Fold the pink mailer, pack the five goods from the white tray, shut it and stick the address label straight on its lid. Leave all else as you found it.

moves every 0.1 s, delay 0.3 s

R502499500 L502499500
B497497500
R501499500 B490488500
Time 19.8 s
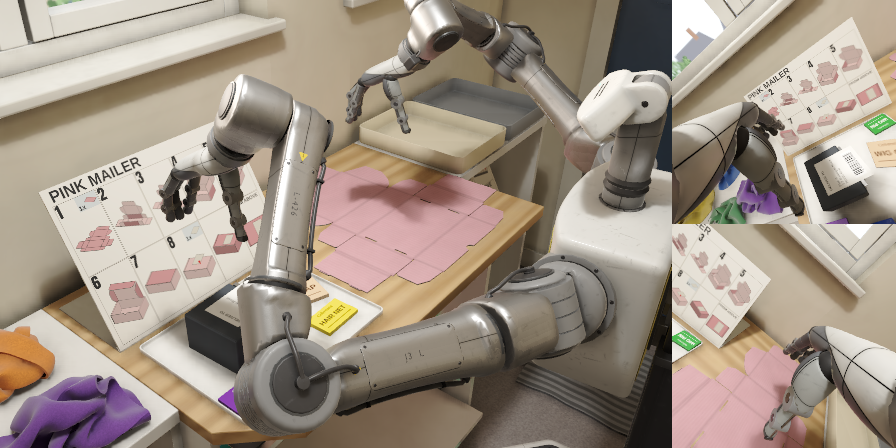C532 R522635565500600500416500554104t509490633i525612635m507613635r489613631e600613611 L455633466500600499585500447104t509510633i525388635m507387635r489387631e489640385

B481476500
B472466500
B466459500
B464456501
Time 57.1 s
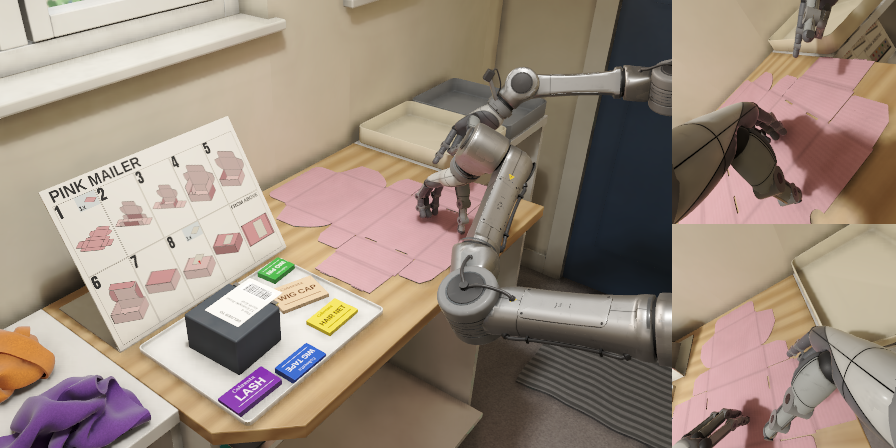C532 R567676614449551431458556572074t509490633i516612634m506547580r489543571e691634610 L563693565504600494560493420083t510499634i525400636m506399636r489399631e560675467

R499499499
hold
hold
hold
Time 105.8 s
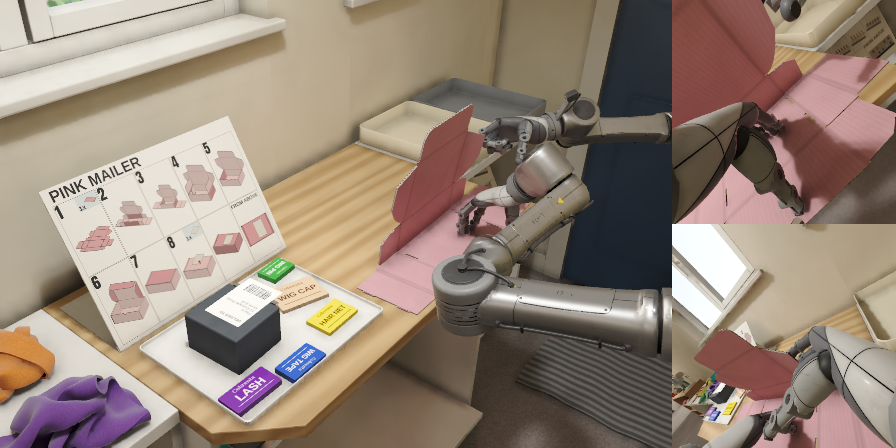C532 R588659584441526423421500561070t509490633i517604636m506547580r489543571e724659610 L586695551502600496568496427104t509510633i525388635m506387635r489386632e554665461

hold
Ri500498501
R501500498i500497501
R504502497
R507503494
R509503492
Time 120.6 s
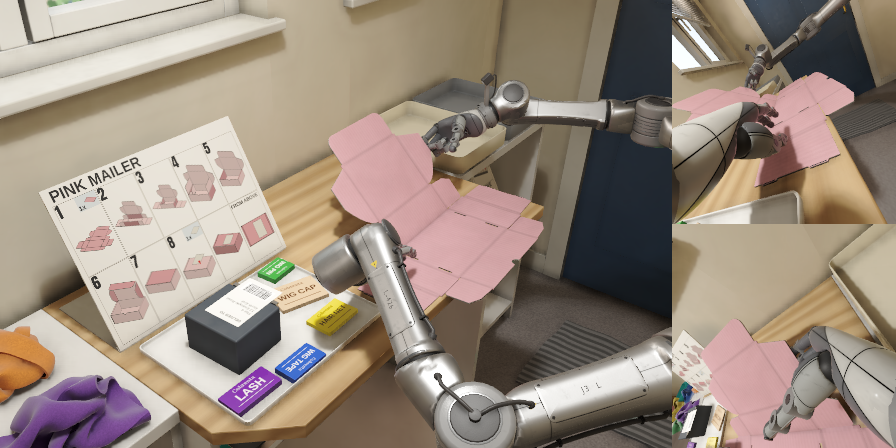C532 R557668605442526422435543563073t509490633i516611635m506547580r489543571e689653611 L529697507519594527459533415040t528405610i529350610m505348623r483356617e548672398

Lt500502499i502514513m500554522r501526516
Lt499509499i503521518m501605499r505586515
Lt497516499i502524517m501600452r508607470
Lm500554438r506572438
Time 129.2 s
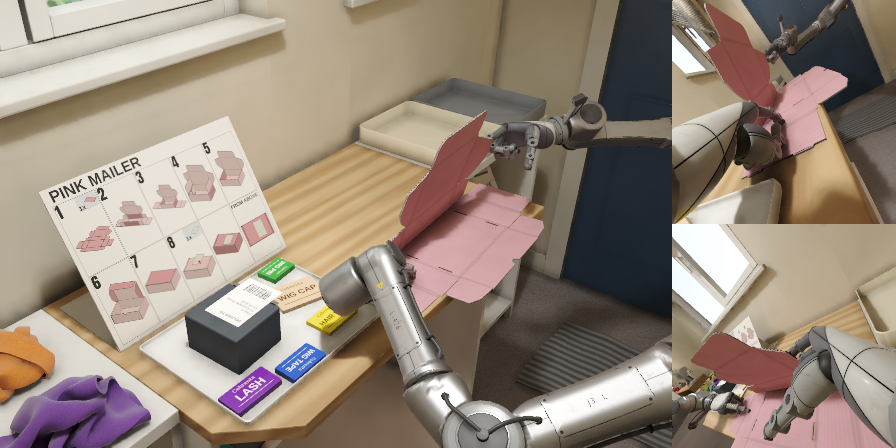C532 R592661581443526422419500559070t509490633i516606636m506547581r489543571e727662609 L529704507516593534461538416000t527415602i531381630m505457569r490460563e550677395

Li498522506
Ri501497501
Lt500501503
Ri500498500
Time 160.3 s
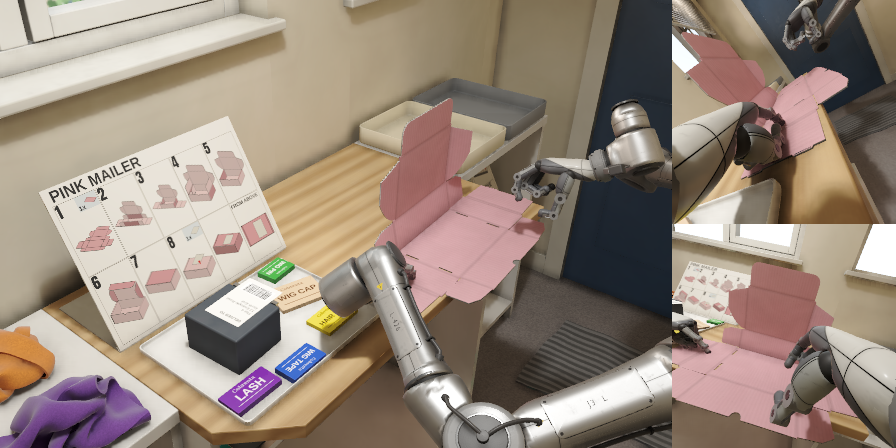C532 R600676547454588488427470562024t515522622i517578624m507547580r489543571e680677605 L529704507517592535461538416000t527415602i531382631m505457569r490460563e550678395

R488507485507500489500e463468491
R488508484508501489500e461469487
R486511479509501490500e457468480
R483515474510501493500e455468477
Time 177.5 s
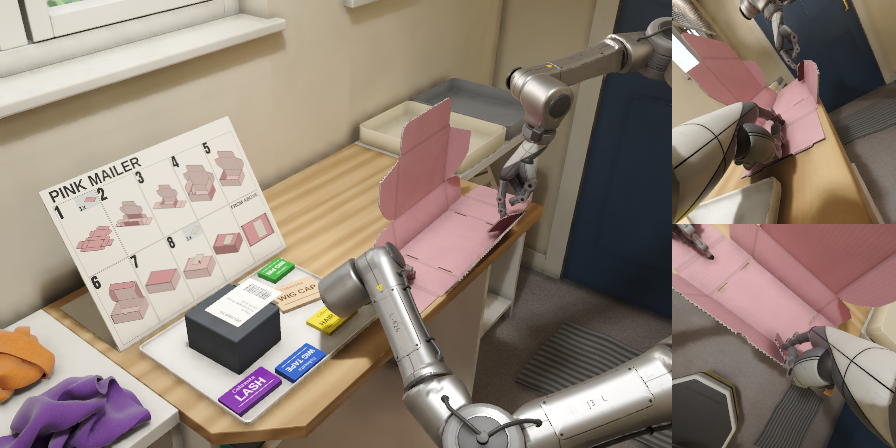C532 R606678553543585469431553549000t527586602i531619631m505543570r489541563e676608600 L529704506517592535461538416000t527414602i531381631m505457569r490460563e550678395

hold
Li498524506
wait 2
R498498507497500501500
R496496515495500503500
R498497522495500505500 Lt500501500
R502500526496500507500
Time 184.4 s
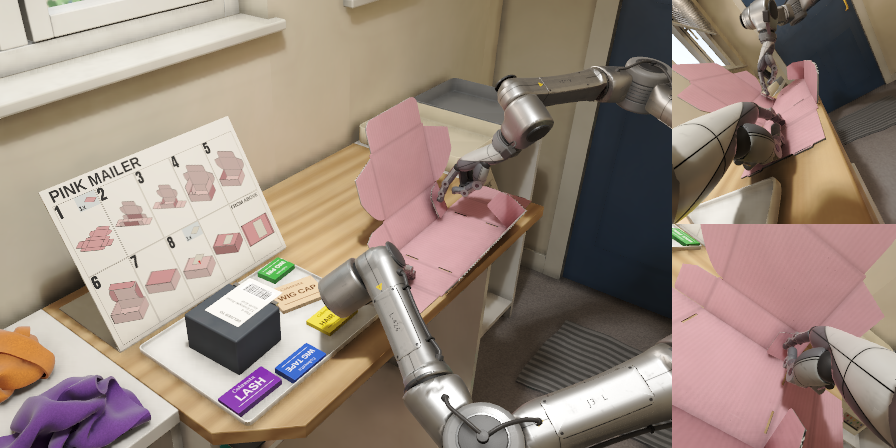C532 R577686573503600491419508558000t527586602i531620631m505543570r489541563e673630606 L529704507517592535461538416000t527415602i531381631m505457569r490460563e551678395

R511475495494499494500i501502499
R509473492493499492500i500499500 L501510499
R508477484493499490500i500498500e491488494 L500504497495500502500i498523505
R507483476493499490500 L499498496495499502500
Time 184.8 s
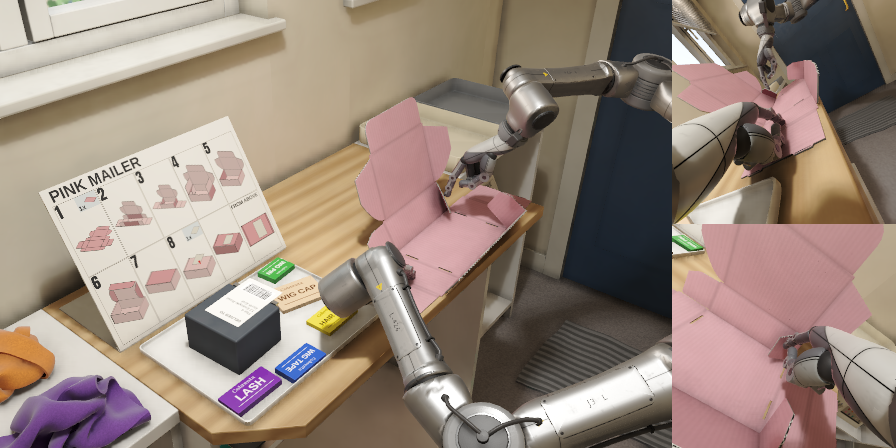C532 R582678572509598483419517557000t527586602i531621631m505543570r489541563e676627606 L529704507517592535461538416000t527415603i531382631m505457569r490460563e551678395

R508488471494499490500 L498491494493496500500t500500499
R509493468494499490500 L498487493492494497500
R508498467494499490500 L499488493491491495500i498516502
R507504467494499490500 L500490493491489494500i499507501
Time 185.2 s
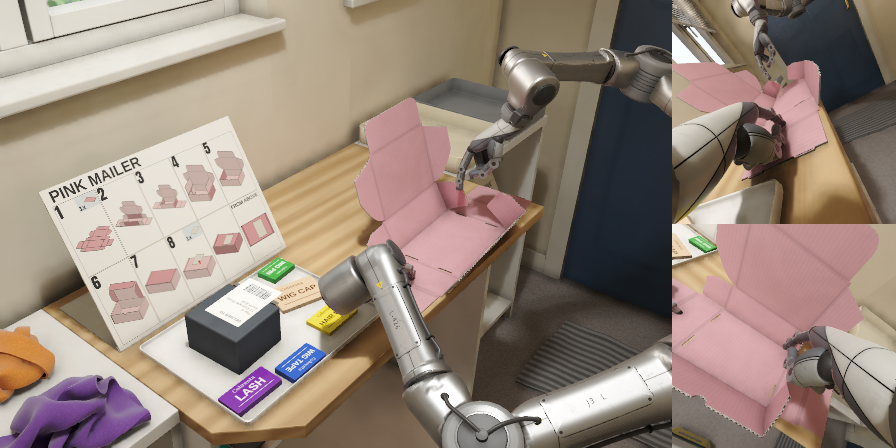C532 R586670564521594474422532554000t527586602i531619631m505543570r489541563e672622603 L529703506517593532462536415000t527415603i531389633m505457569r490460563e550675394

R508510469495499491500 L500490493491489493500i501491499
R508515473497500493500 L501491494492489492500i501483497
R507516478498500494500 L501491494492489492500i501484497
R506513482498500495500 L500491494492489492500i501487497
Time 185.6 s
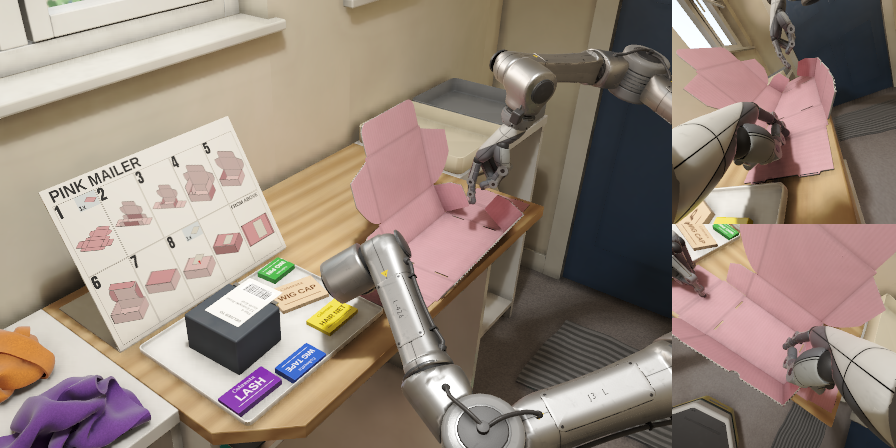C532 R589671550535588467427547549000t527586602i531619631m505543570r489541563e663623600 L528698503522595523478528407000t527416603i529405636m505457569r490460563e549669391

R505510488498500497500 L500491494492489492500i501492497
R505507491499499498500 L500492494492489491500
R507505492 L500492494492489491500i500498499
R510504491 L500491494492488492500
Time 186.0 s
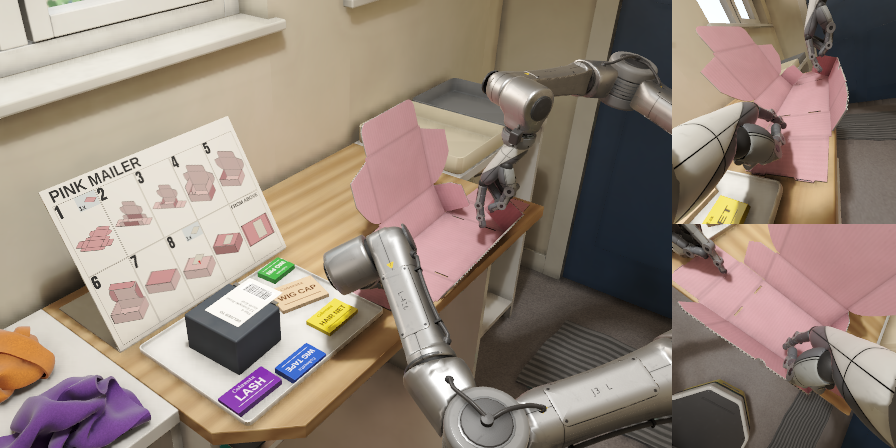C532 R592677541542584465431555548000t527586602i531619631m505543570r489541563e659626598 L529695500530594516497518402000t527415602i531384632m505457569r490460563e549664389

R512502492 L501491495492489492500e499486498
R512501493 L500492494492489492500
R511500493 L500494495493490493500
R511500492 L500495495494492494500
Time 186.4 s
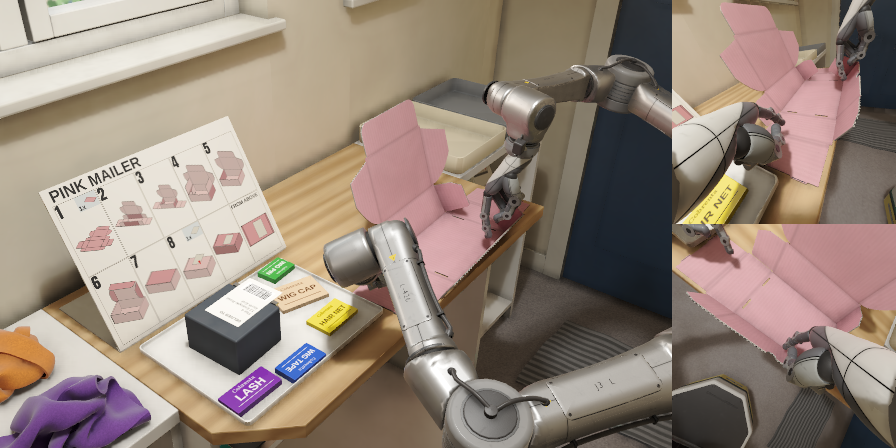C532 R595679537543583465432556547000t527586602i531619631m505543570r489541563e659626599 L529691497540591512516506401000t527415602i531381631m505457569r490460563e548659388

R511500491 L500496496496495496500
R511499492 L501496498497497498500
R510499493 L501497499499498499500
R508499495i500499501
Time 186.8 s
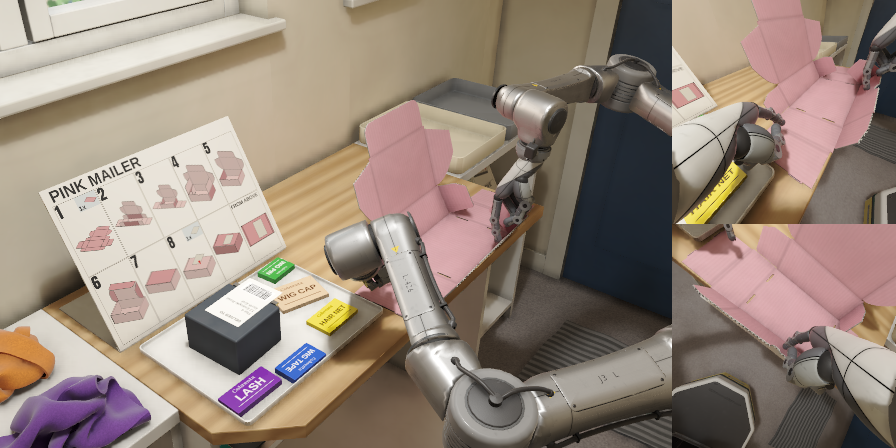C532 R600679534543583465431555547000t527586602i531619631m505543570r489541563e660626599 L529689494548587509529494404000t527415602i531381631m505457569r490460563e548655387

L501500500500500500500
hold
R502500500
R502500500i500500499
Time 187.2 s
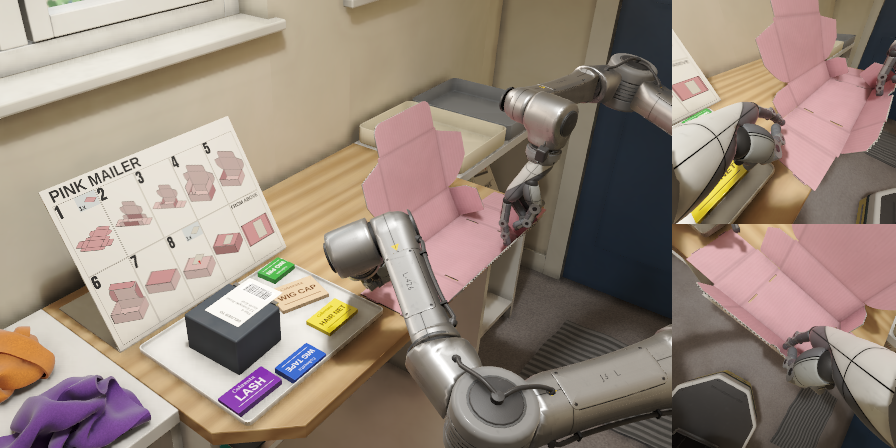C532 R603679531543583465431555547000t527586602i531619631m505543570r489541563e660626599 L529688494550586509531492405000t527415602i531381631m505457569r490460563e548655387

hold
hold
L502499500
R502499500i500500501e501498500
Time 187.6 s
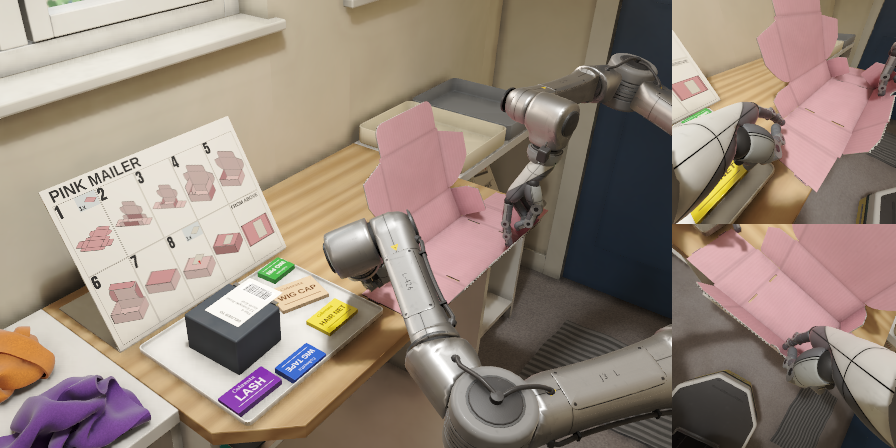C532 R603679531543583465431556547000t527586602i531619631m505543570r489541563e660626599 L529689494550586509531492405000t527415602i531381631m505457569r490460563e548655387

L502498500
R502499500
hold
Ri500500499
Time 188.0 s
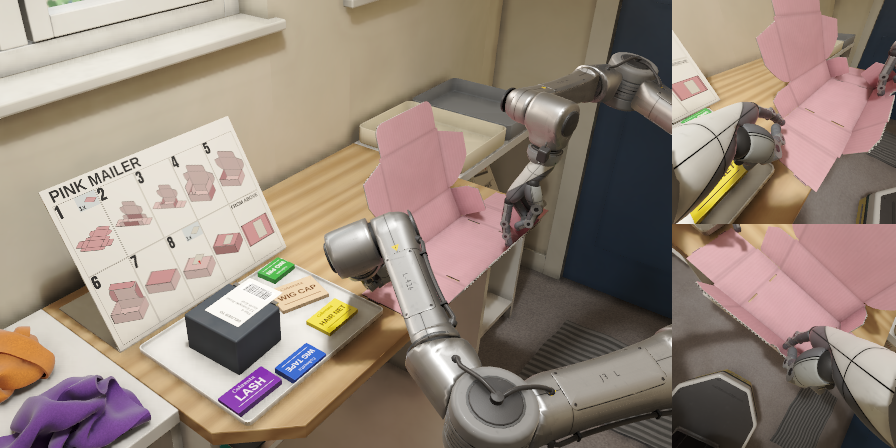C532 R604679531543583465432556547000t527586602i531619631m505543570r489541563e660625599 L529688494550586509531492405000t527415602i531381631m505457569r490460563e548655387

R497499497499502500500
R489499490499505500500i500499500
R482499483500506500500
R480499478 L501500500
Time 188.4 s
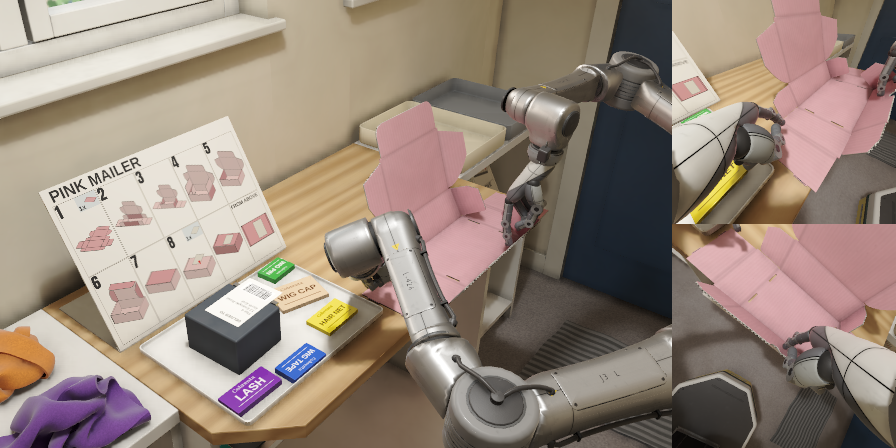C532 R603679531543583464432556548000t527586602i531619630m505543570r489541563e660625599 L529688494550586509531492405000t527415602i531381631m505457569r489460563e548655387

R485499479500501500500
R494499483
R503499489
R508500493
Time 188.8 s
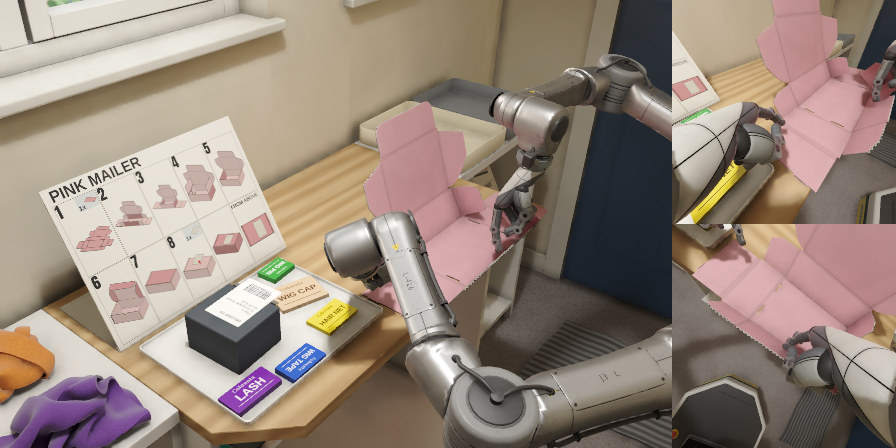C532 R595679521542582462435556551000t527586602i531618631m505543570r489541563e650625593 L529689494550586509531492405000t527415602i531381631m505457569r490460563e548655387

R510500495
R510500496
R507499498
R504499499
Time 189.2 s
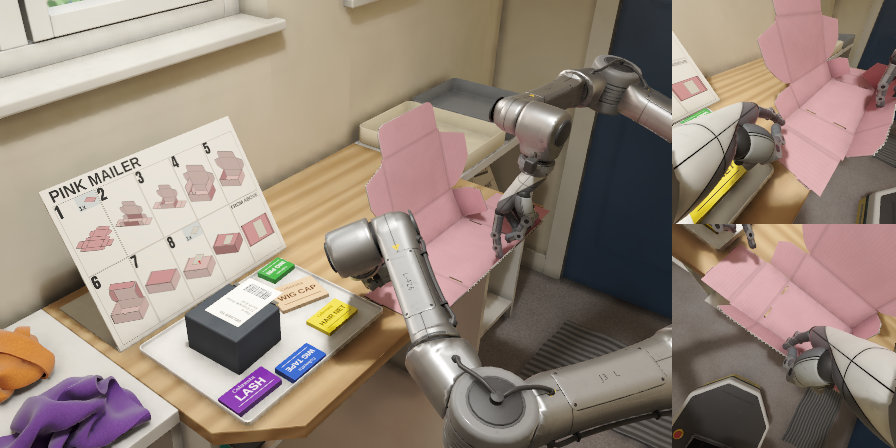C532 R597679518541583462435556551000t527586602i531619631m505543570r489541563e649624592 L529688494550586509531492405000t527415602i531381631m505457569r490460563e548655387

hold
hold
R501500506500499501500 L500499502500498498500
R500501512500498503500 L499499503500496496500
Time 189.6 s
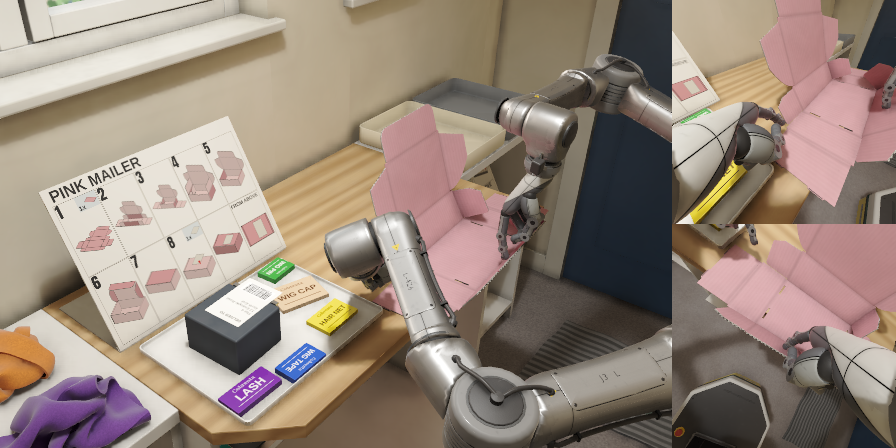C532 R599679518541583461435556551000t527586602i531619631m505543570r489541563e649624592 L529688494550586509531492405000t527415602i531381631m505457569r490460563e548655387

R498501518499497506500 L499499504501495495500
R497501523499496507500 L498499505501493493500
R496503528499496509500 L498499507501492491500
R495505531499496511500 L497500507501491490500
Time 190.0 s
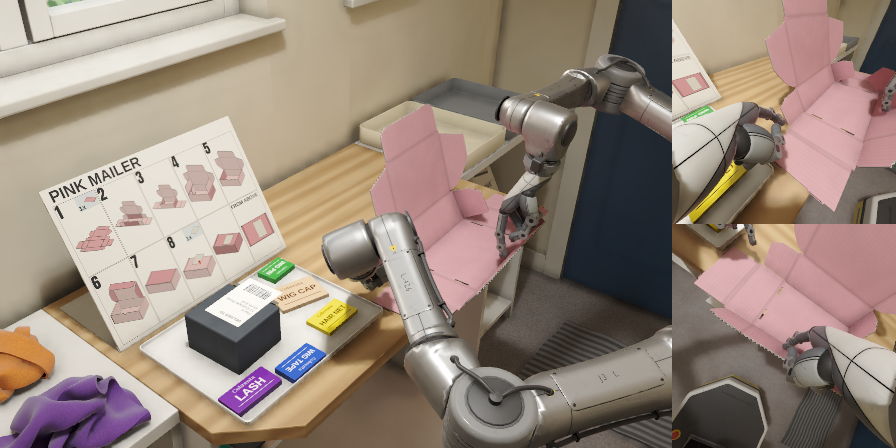C532 R598679522538584462431553549000t527586602i531618631m505543570r489541563e653625595 L528688495554584512535491407000t527415602i531381631m505457569r490460563e548656387

R495508531500497513500 L497500507501490490500
R495511529500499514500e531510515 L497500508501490490500
R495514528500500515500 L498501509501490490500
R495515527500500515500 L500502511502490490500
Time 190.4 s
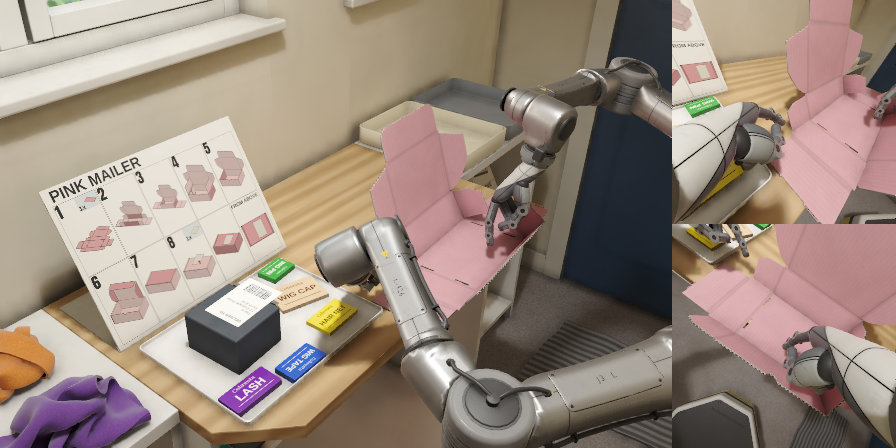C532 R594682535527589463421543544000t527586602i531618631m505543570r489541563e665629602 L527688499563575521545486412000t527415602i531381631m505457569r489460563e548658388

R496517521500500511500 L507504515502491491500
R498517513500501507500 L513505518502492492500
R499515505500501504500 L514505517502494494500
R500511501 L513504514501495496500e499503505
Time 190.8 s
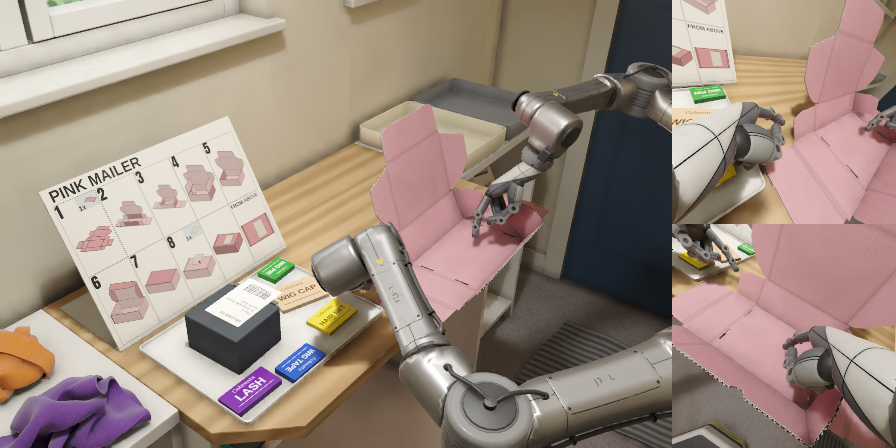C532 R591689546510592463414527543000t527586602i531618631m505543570r489541563e677635607 L527689504570564532555481419000t527415602i531381631m505457569r490460563e548660389

L511503510501497498500
R501501500 L508501506501498499500
L504500503
hold
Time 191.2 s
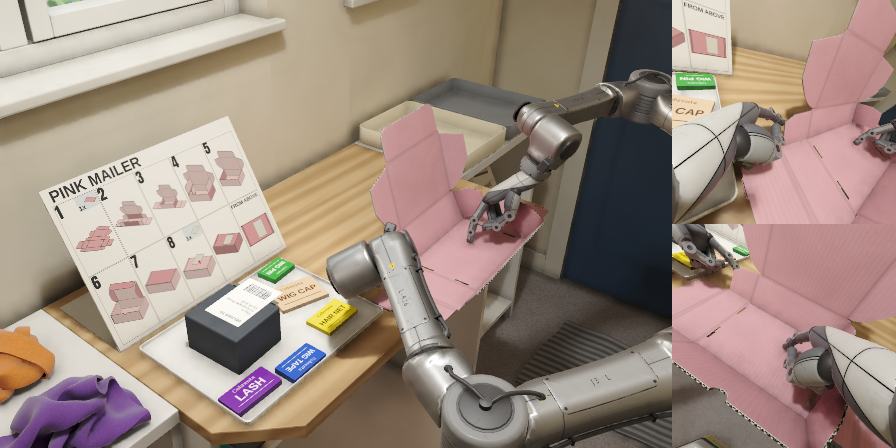C532 R590694547507593463413524544000t527586602i531618631m505543570r489541563e678638608 L532691511571559538559478422000t527415602i531381631m505457569r490460563e548662390

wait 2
R501501500
R501504500
R501506499i499501500
R501507499 L501500500
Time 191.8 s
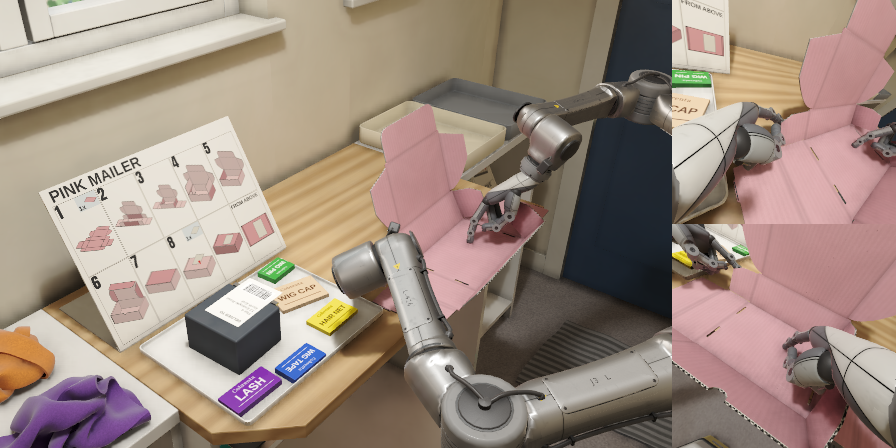C532 R590694547506593463413524544000t527586602i532618631m505543570r489541563e678638608 L533691512571558539560478423000t527415602i531381631m505457569r489460563e548662391

hold
hold
R500507500
hold
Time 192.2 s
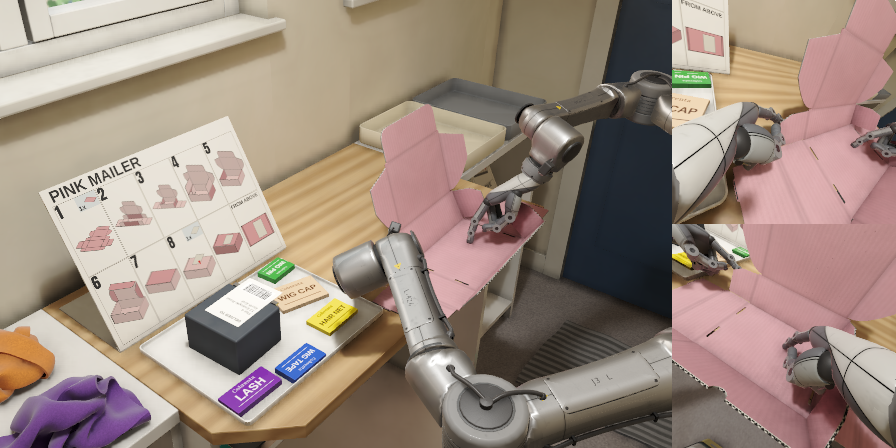C532 R590694547504593463413521545000t527586602i532618631m505543570r489541563e679638609 L533691512571558539560478423000t527415602i531381631m505457569r489460563e548662391

R501507499
Ri498503499
R501507499
Ri497503499
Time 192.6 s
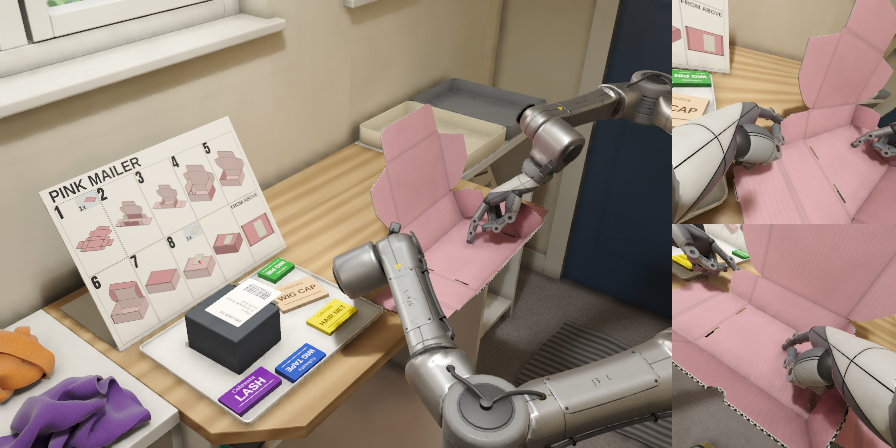C532 R590695547503593464413520545000t527586602i532617631m505543570r489541563e679638609 L533691512571558539560478423000t527415602i531381631m505457569r490460563e548662391

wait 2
Ri497503499 L506495495
R501508500 L512491490
Ri497504499 L517489487497500501500
L521490486494500503500
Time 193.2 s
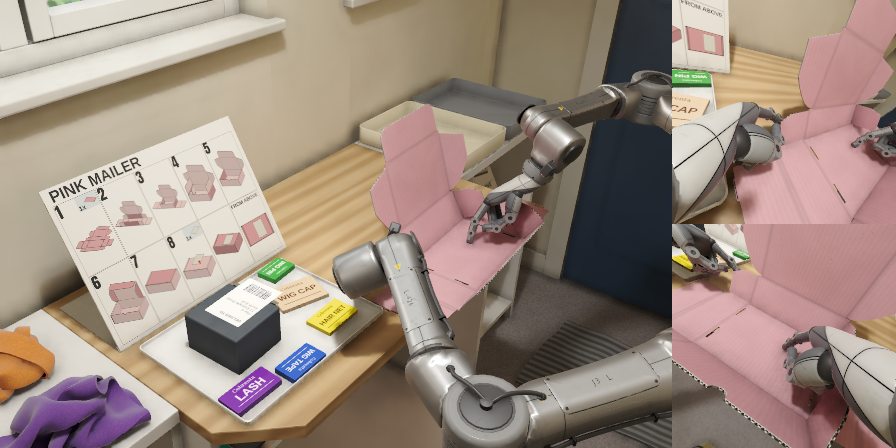C532 R590695547503593464413520544000t527586602i531617631m505543570r489541563e679638609 L534691511571558539560478423000t527415602i531381631m505457569r489460563e548662390

Ri497504499 L524492489492500506500
L524494494491500507500
R500507500 L523494501491500507500i501502501
Ri497504498 L521494507490501507500
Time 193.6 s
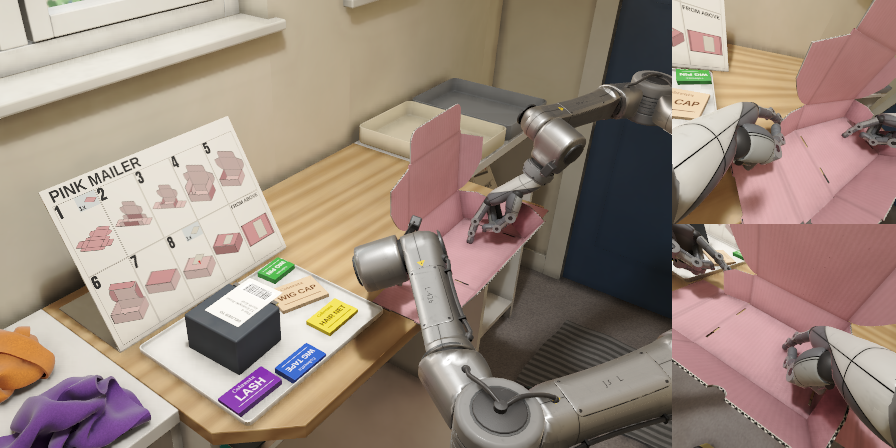C532 R590695547503593464413520544000t527586602i531618632m505543570r489541563e680639609 L544687505567566534562475425000t527415602i530380630m505457569r490460563e550655383

R500508500 L518492511487502507500i501502501
R501508500i497505498e494504499 L516489514485503507500i501502501e490480535
L515489518485503508500
L514491519486502509500
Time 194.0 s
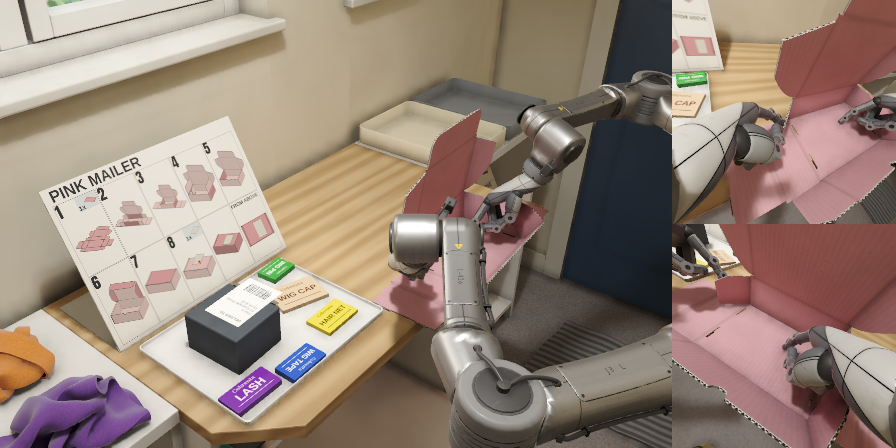C532 R590695547503593464413520544000t527586602i531618631m505543570r489541563e679639609 L551685507561576523564470429000t527415602i531382631m505457569r490460563e548649388

L511495517490500510500
Ri497505498 L509498513494499510500i501499499
L508500510497499509500
L508501511497499510500
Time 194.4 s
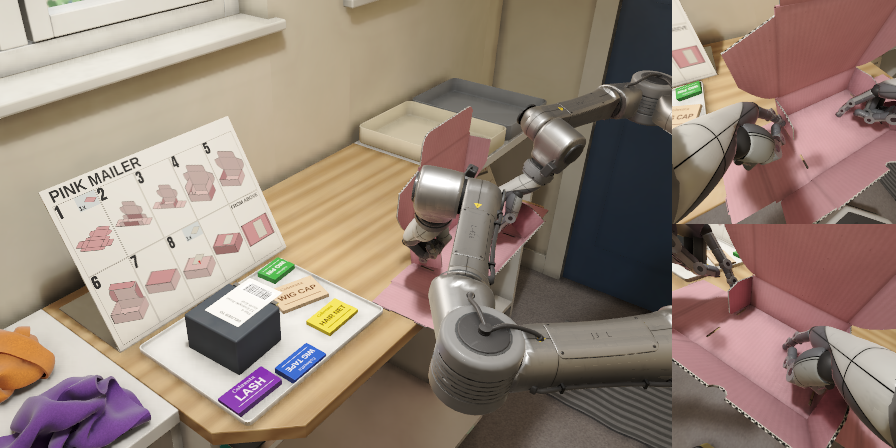C532 R590695547503593464412520544000t527586602i531618631m505543570r489541563e679638609 L556682513551586506567465435000t527415602i531383632m505457569r489460563e544642403

L508503514497498512500
L508505517497498514500
L506508517499498514500i502499499
L504509515501498513500
